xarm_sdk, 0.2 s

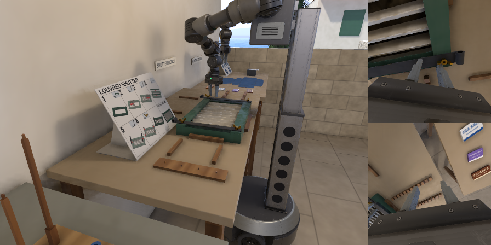R 372 -474 238, 0 1 -100, -29 -96 -1, 54. L 348 -43 81, 0 0 -100, 91 -42 0, 37. Base. Camera 31 1357 446, 32 -87 -37, -94 -35 0
right.set_servo_cartesian([372.3, -474.3, 238.3, -179.7, -0.1, -16.9])
right.set_gripper_position(418)
left.set_servo_cartesian([348.0, -43.4, 81.3, 179.9, 0.0, 65.2])
left.set_gripper_position(288)
base.move(0.0, 0.0, 0.0)

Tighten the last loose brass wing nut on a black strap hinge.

right.set_servo_cartesian([371.4, -472.4, 239.5, -179.8, -0.2, -16.9])
left.set_servo_cartesian([355.8, -18.5, 81.1, 180.0, 0.0, 68.7])
left.set_gripper_position(284)
